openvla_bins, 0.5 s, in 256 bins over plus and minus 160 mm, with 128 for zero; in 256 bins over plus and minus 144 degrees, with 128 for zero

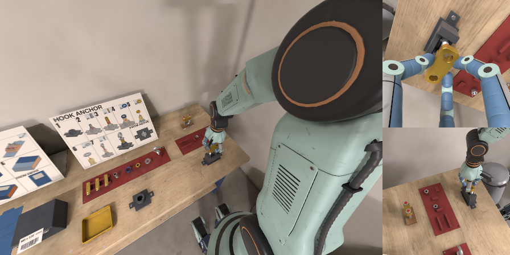R 110 97 660, 0 64 77, -52 -66 55, 25, tips 0 -27 147, 14 10 147, -14 10 147. Base. Camera 675, 0 -66 -75

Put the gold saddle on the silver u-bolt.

129 136 132 128 128 128 17 128 128 128 128 128 128 128 128 128 128 128 128
